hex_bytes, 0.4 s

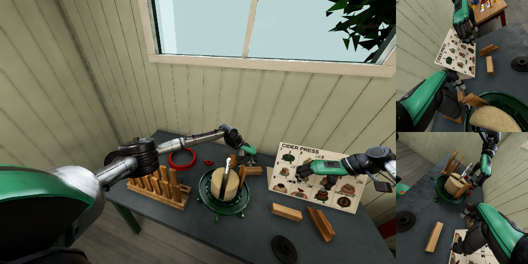R 466 499 324, 0 100 0, -86 0 51, 65, tips 15 6 124, 21 87 126, 4 87 126, -13 87 122, -27 89 109. L 227 506 437, 2 100 -1, -98 2 -17, 36, tips 14 -21 124, 23 -72 125, 7 -73 125, -10 -40 66, -22 -40 59. Base. Camera 771, 0 58 81, 100 0 0

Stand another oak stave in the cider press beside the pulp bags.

8008008008008008005348008008008008008008008008008008008008008008007677FA7A68007FF7AAA0B800800800800800800800800800800800800800800800800800800
